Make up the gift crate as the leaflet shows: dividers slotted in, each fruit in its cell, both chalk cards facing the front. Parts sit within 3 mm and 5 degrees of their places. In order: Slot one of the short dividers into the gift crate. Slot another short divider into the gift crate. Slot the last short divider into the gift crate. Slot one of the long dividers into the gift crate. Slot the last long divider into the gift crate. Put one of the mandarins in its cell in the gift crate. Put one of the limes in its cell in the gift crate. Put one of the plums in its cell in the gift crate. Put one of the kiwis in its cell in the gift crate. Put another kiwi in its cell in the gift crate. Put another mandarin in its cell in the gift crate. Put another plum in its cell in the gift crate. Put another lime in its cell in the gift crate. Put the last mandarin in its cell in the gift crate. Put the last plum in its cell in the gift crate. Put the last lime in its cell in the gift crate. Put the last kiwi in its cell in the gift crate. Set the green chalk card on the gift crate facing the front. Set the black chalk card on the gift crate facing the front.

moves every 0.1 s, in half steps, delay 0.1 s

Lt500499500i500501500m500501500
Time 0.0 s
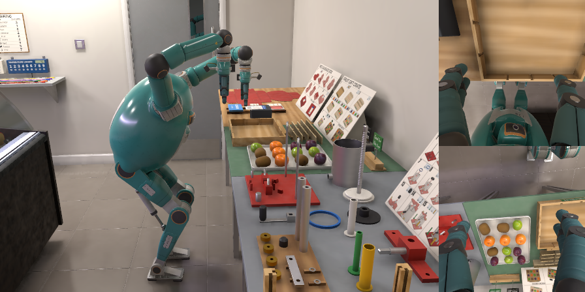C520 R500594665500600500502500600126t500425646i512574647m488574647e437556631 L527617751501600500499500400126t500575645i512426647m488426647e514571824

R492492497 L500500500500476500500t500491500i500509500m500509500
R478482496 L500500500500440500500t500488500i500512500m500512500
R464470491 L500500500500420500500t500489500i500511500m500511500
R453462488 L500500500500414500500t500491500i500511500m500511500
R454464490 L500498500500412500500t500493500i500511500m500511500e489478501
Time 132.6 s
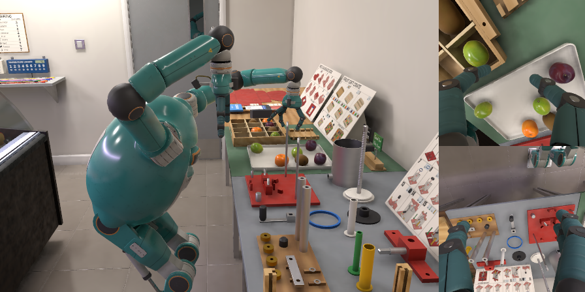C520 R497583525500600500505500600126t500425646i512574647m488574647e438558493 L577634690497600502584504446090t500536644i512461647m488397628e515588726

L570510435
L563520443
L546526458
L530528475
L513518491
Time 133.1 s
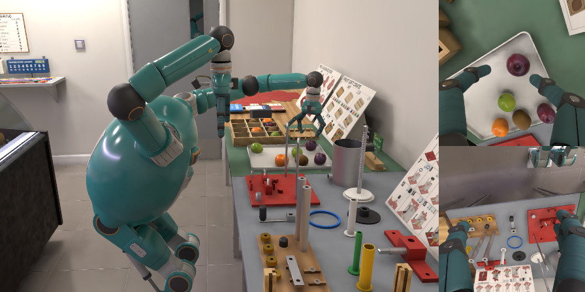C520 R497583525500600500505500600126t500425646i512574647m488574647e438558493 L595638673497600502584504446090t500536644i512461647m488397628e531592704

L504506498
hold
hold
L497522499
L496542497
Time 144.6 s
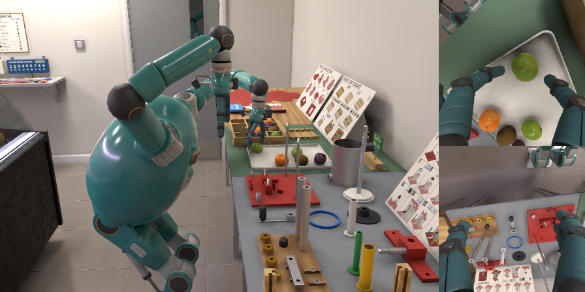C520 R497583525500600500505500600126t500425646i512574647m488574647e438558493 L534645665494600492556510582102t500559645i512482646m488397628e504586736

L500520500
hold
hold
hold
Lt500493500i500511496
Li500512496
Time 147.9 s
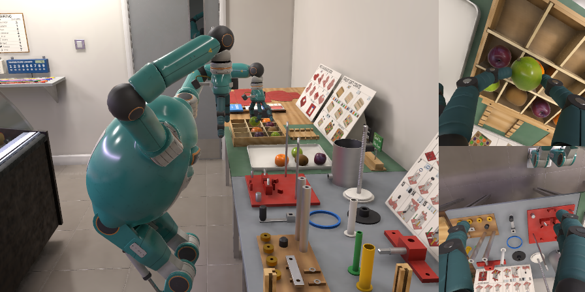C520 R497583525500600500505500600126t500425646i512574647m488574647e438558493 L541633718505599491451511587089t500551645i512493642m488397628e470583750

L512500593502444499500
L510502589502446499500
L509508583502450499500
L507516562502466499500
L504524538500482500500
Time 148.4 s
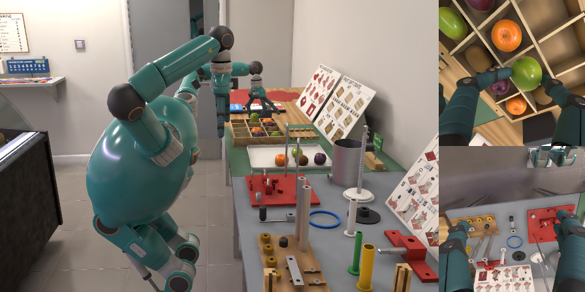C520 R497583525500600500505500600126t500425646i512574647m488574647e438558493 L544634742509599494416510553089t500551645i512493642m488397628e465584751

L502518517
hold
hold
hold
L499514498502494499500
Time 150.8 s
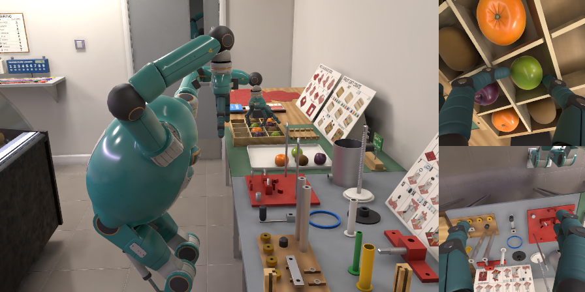C520 R497583525500600500505500600126t500425646i512574647m488574647e438558493 L544648744510599496411511544096t500556646i512488642m488397628e464584751

hold
L498502501t500512497
L502498499
L504486498
L504472498t500509497
L502452499t500505499
L502438499t500502500i500493503
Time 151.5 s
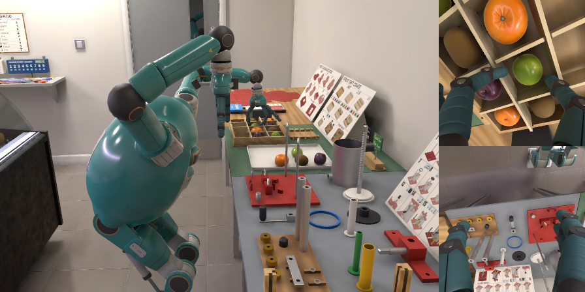C520 R497583525500600500505500600126t500425646i512574647m488574647e438558493 L545642744509599496411510544101t500560644i512486643m488397628e465583750

L502450499t500498501i500494503
L502472499t500495502i500495503
L500490500t500495501i500503501
Lt500498501i500506501
hold
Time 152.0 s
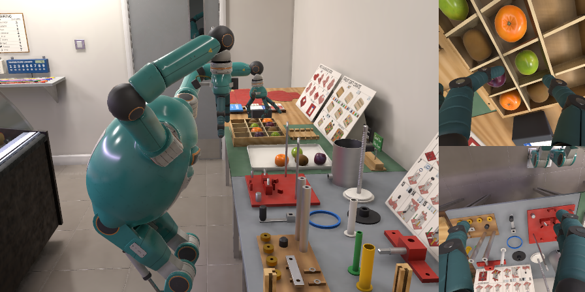C520 R497583525500600500505500600126t500425646i512574647m488574647e438558493 L545634744509599496410510543099t500556646i512482646m488397628e466583750

Lt500501500
Lt500494500i500493500
Lt500489501i500492501
Li500491501
Lt500491500i500491501
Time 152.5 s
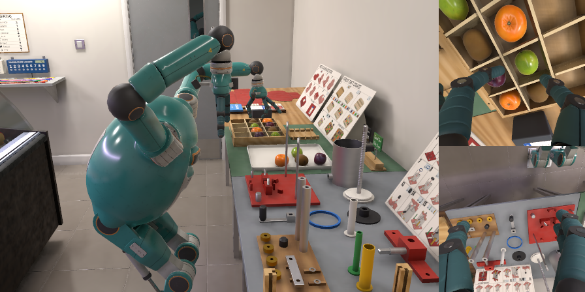C520 R497583525500600500505500600126t500425646i512574647m488574647e438558493 L545634744509599496410510543094t500550646i512480647m488397628e466583750

Lt500494499i500491500
Li500491500
Lt500496499i500491500
Lt500497499i500491500
Li500491500
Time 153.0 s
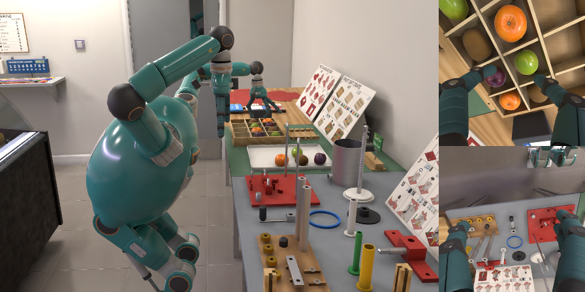C520 R497583525500600500505500600126t500425646i512574647m488574647e438558493 L545634744509599496410510543092t500541645i512467647m488397628e466583750

Li500491499
hold
Lt500499499
Lt500499500i500498500
L501500497500502500500
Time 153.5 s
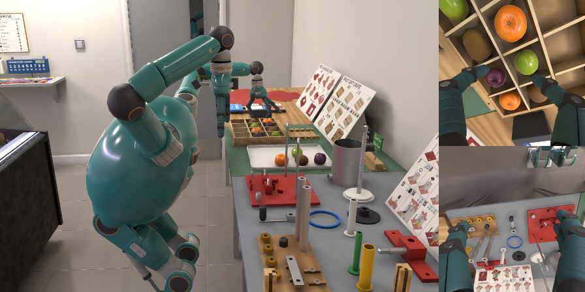C520 R497583525500600500505500600126t500425646i512574647m488574647e438558493 L545634744509599496410510543095t500539644i512458646m488397628e466583750

L503500480501510502500t500499500
L505500457501522502500
L508500433501534502500
L512498418501542502500
L513500408501546502500
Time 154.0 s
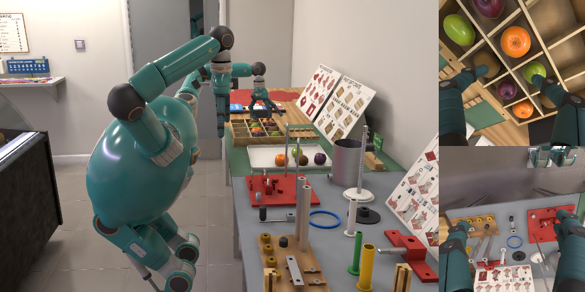C520 R497583525500600500505500600126t500425646i512574647m488574647e438558493 L546634732507600495420509560094t500538644i512457647m488397628e469583750

L514500405501548502500
L512500406501548502500
L512500406501548502500e555502485
L512500406501548502500e559494479
L514498405501548502500e563494474
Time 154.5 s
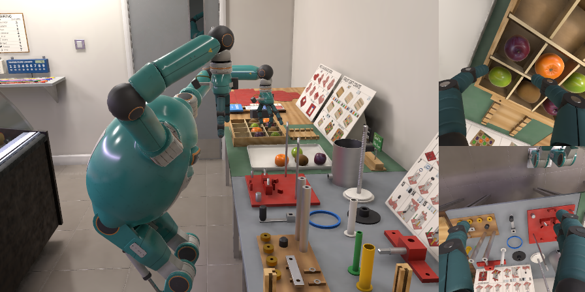C520 R497583525500600500505500600126t500425646i512574647m488574647e438558493 L550634706503600495455506589094t500538644i512457647m488397628e482585747

L512500406501548502500
L510502407501548502500
L512500406502550499500
L514498405502548499500
L513500403502548499500
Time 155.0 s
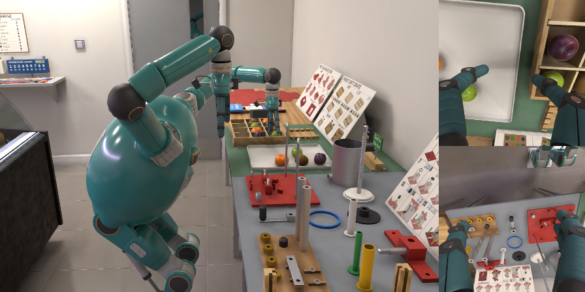C520 R497583525500600500505500600126t500425646i512574647m488574647e438558493 L553634680500600496500504600094t500538644i512457647m488397628e500584738

L511500404502548499500
L512500406502548499500
L513500408502548499500e558496434
L512500406502548499500
L512500406502546499500
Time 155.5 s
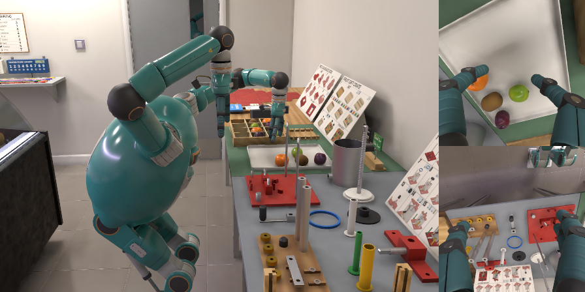C520 R497583525500600500505500600126t500425646i512574647m488574647e438558493 L556634654499600499545501589094t500538644i512457647m488397628e519584721

L513508408499544498500
L511518416499540498500
L508528437500526500500
L505530461500512500500
L502518483499504498500
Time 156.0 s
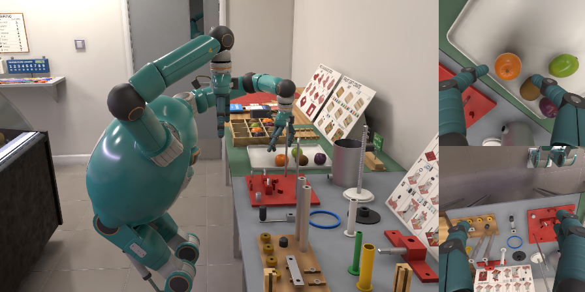C520 R497583525500600500506500600126t500425646i512574647m488574647e438558493 L559638632499600500572500569094t500538644i512457647m488397628e530587702

L501506497
hold
hold
L499520498
L499540498
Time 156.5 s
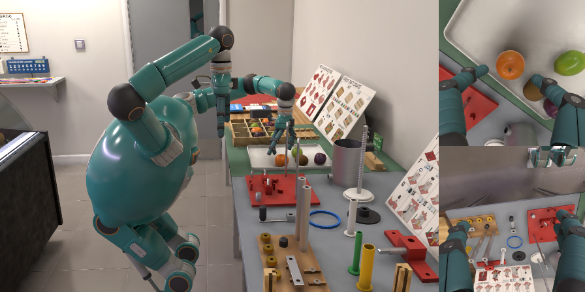C520 R497583525500600500505500600126t500425646i512574647m488574647e438558493 L559640631500600500573500569094t500538644i512457647m488397628e531588700

L499544498
L498536501
L498520501
hold
L500500500
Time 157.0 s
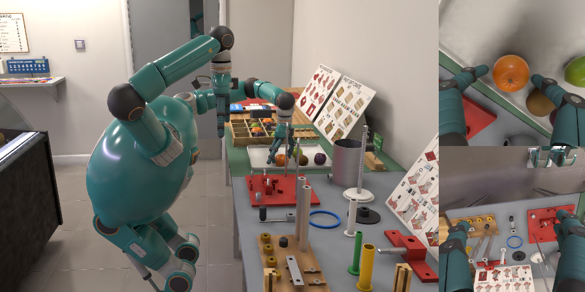C520 R497583525500600500505500600126t500425646i512574647m488574647e438558493 L559649631500600500573500569094t500538644i512457647m488397628e532592701

hold
Lt500498500i500510500
Lt500493499i500508501
Li500508501
Li500507501
Lt500498500i500508501
Lt500496499
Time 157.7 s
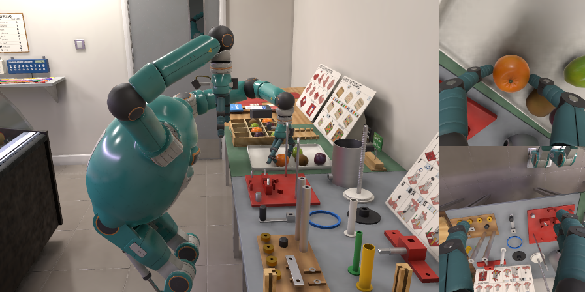C520 R497583525500600500505500600126t500425646i512574647m488574647e438558493 L559649631500600500573500569084t500533644i512465648m488397628e532592701

Lt500494499i500509500
Lt500493498
Lt500492498
Lt500492498
hold
hold
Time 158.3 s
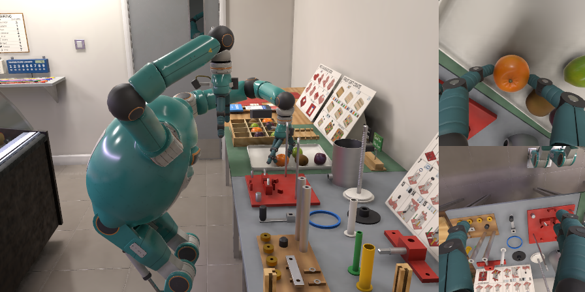C520 R497583525500600500505500600126t500425646i512574647m488574647e438558493 L559649631500600500573500569082t500531643i512466649m488397628e532592701

L500494500
L500482500
L502458499
L499436503500502500500e494464496
L491428522500508500500e484462517
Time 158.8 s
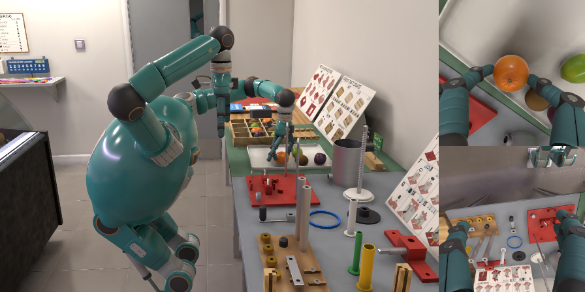C520 R497583525500600500505500600126t500425646i512574647m488574647e438558493 L559645631500600500573500569082t500530643i512466649m488397628e532590700

L483434549500516500500e473468543
L472464577501526502500
L465488594499534503500
L462500601499536503500
L462500601500534500500
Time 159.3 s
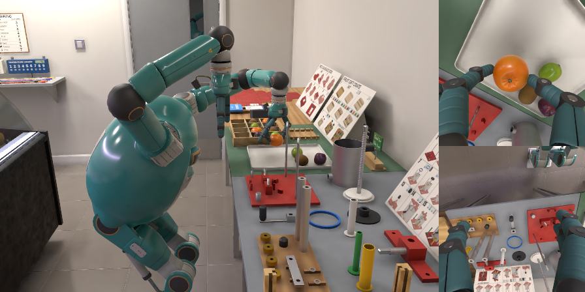C520 R497583525500600500505500600126t500425646i512574647m488574647e438558493 L553632647500600500584500554082t500530643i512466649m488397628e523584715

L463500602501534502500
L462500601499536503500
L462500601499536503500
L463502602501536502500
L463500602501536502500
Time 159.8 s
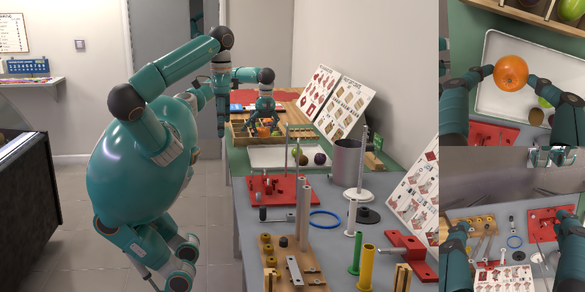C520 R497583525500600500505500600126t500425646i512574647m488574647e438558493 L543632675499600499597501522082t500530643i512466649m488397628e503585737

L462500601501534502500
L464500600500534500500
L464500600500536500500
L463500602501536502500
L463500602501536502500e409492511
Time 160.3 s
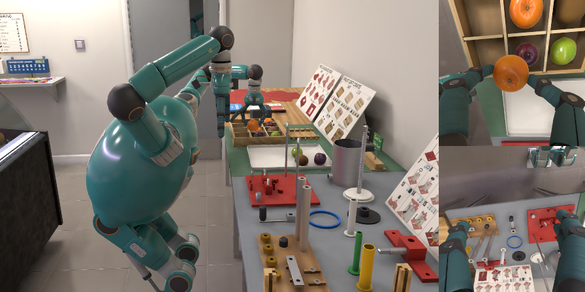C520 R497583525500600500505500600126t500425646i512574647m488574647e438558493 L533632704499600500599501489082t500530643i512466649m488397628e475583749

L463500602500536500500e415498506
L464502600500536500500e424500501
L465502597501536502500e436498497
L468504591501532502500e446498496
L476516566503522501500e460498496
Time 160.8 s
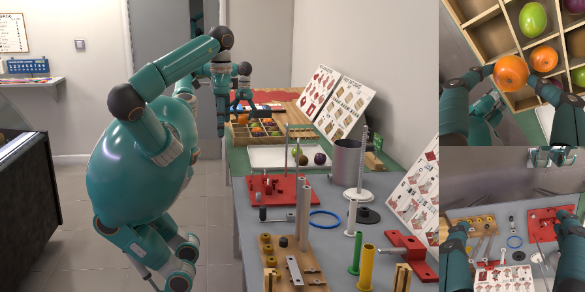C520 R497583525500600500505500600126t500425646i512574647m488574647e438559493 L522633732498600501590502456081t500530643i512466649m488397628e452582750

L485526541502512499500e476500497
L494518519
hold
hold
hold
